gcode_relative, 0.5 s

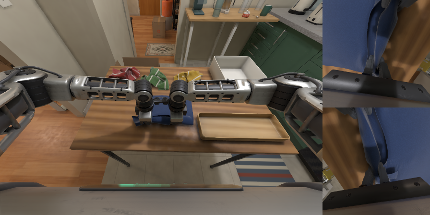R 370 -62 865, 0 -1 -100, 100 -2 0, 15. L 372 63 866, 0 0 -100, -100 1 0, 16. Base. Head 0 54. Camera 113 0 1338, 58 0 -81, 0 -100 0

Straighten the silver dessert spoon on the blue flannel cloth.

T1 G91 G1 X-1.0 Y-0.9 Z4.6 A0.3 B7.3 C-0.1 S12.3
T2 G91 G1 X-0.4 Y-0.9 Z6.0 A0.0 B7.6 C-0.1 S13.5
